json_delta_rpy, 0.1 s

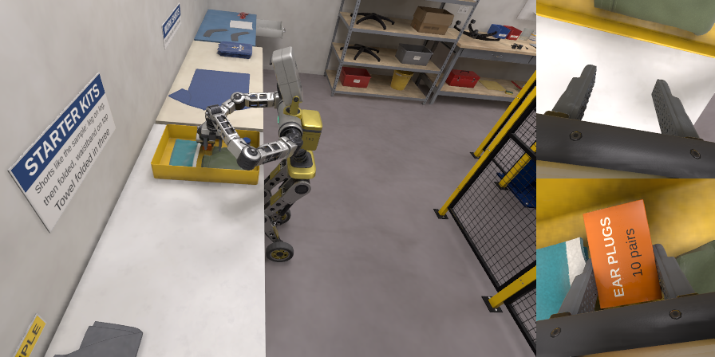R 523 -115 834, 0 -54 -84, -100 0 0, 54. L 443 206 1063, 5 0 -100, -100 0 -5, 60. Base. Camera 267 1407 2010, -8 -72 -68, -99 0 11

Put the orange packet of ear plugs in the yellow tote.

{"right": {"position": {"x": 0.1, "y": -0.1, "z": -1.5}, "grip": 0.44}}
